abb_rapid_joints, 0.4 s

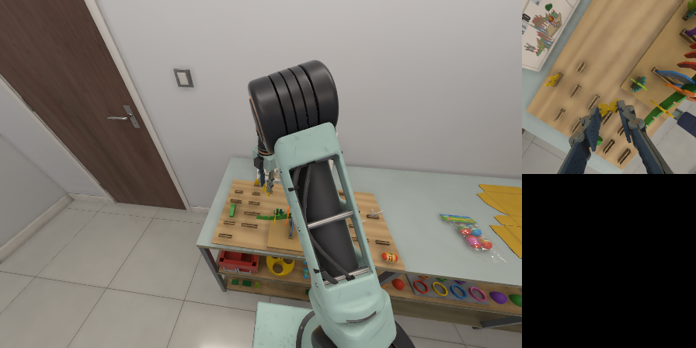R joints -39 35 -24 94 17 54 49, 522 187 186, 1 0 -100, -65 -76 0, 31. Torso joints 354. Base. Camera 2 145 736, 73 9 -68, 12 -99 0
MoveAbsJ [-38.8,35.3,-24.4,94.3,16.8,53.5,49.1], vmax, fine, tool0;
g_MoveTo 31.2;
Set_torso [354.0];
Set_base [0.0,0.0,0.0];

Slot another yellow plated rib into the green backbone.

MoveAbsJ [-42.7,28.3,-29.7,103.4,17.0,52.5,62.7], vmax, fine, tool0;
g_MoveTo 23.0;
Set_base [0.0,-0.1,0.0];
